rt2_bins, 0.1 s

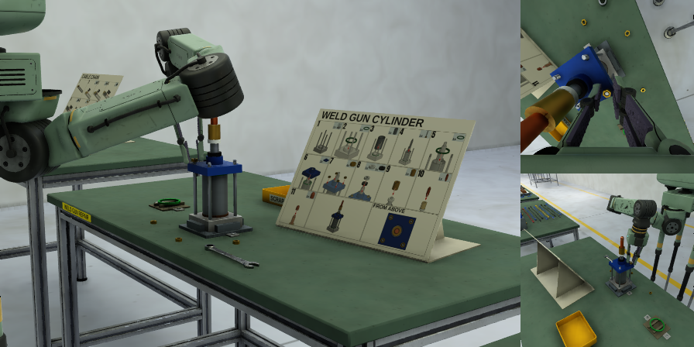R 627 94 174, 11 -11 -99, -84 52 -15, 19. Base. Camera -196 -1355 408, 56 81 -17, 82 -57 0

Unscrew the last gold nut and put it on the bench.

0 127 128 128 132 124 87 215 128 128 128
